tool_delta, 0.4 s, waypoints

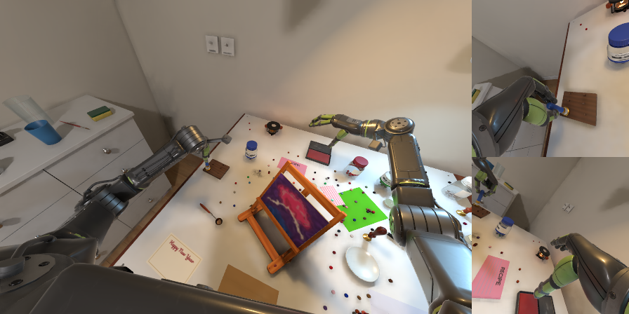R 355 426 505, -35 87 35, -63 -50 59, 96, tips 15 -12 123, 21 106 124, 4 106 125, -13 107 122, -28 104 102. L -128 500 448, -1 100 0, 14 0 -99, 11, tips 15 -32 125, 24 -56 126, 6 -60 126, -10 -40 66, -22 -39 59. Base. Head 10 48. Camera 593, 0 74 67, 100 0 0

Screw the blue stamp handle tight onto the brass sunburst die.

Rt500500500m500500500r500500500 L500500500500500500489t501487496i498507497m500507497r500500497l501499498 B500500500 E500500
